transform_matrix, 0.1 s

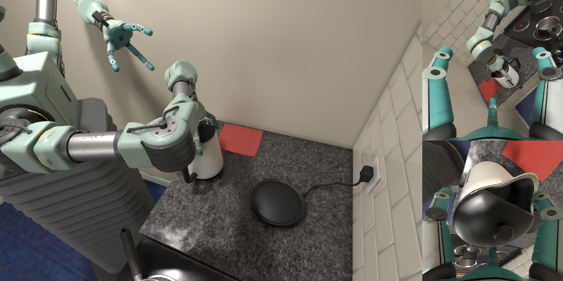R 485 -146 174, 8 -9 -99, 68 -72 12, 142, tips 0 -82 147, 66 38 147, -70 40 147. L 370 2 444, 38 -82 -42, -91 -40 -4, 142, tips 0 82 147, 71 -41 147, -71 -41 147. Camera 359 -715 727, 20 68 -71, 93 -36 -8
right matrix: 0.726 0.682 0.083 0.485 0.687 -0.720 -0.093 -0.146 -0.004 0.125 -0.992 0.174; gripper: 0.142; thumb: 0.000 -0.082 0.147; index: 0.066 0.038 0.147; middle: -0.070 0.040 0.147
left matrix: 0.134 -0.914 0.384 0.370 -0.401 -0.404 -0.822 0.002 0.906 -0.044 -0.421 0.444; gripper: 0.142; thumb: 0.000 0.082 0.147; index: 0.071 -0.041 0.147; middle: -0.071 -0.041 0.147

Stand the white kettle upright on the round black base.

right gripper: 0.135; thumb: 0.000 -0.078 0.146; index: 0.062 0.036 0.147; middle: -0.066 0.038 0.146
left matrix: 0.133 -0.914 0.384 0.369 -0.401 -0.404 -0.822 0.002 0.906 -0.045 -0.420 0.444
